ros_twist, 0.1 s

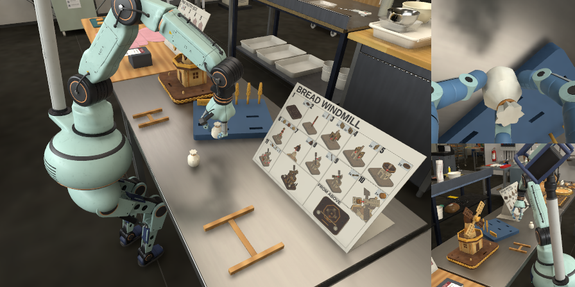R 190 -445 87, 10 25 -96, 40 87 27, 35, tips 0 -27 147, 22 12 146, -21 12 147. Base. Camera -423 -1042 690, 56 56 -61, 70 -71 0

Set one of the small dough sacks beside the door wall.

twist: {linear: {x: 0.066, y: 0.218, z: 0.038}, angular: {x: 0.00, y: -0.02, z: -0.45}}
gripper: {position: 0.020}
thumb: {thumb_x: 0.000, thumb_y: 0.000, thumb_z: 0.000}
index: {index_x: 0.000, index_y: 0.000, index_z: 0.000}
middle: {middle_x: 0.000, middle_y: 0.000, middle_z: 0.000}
cmd_vel: {linear: {x: 0.000, y: 0.000}, angular: {z: 0.00}}
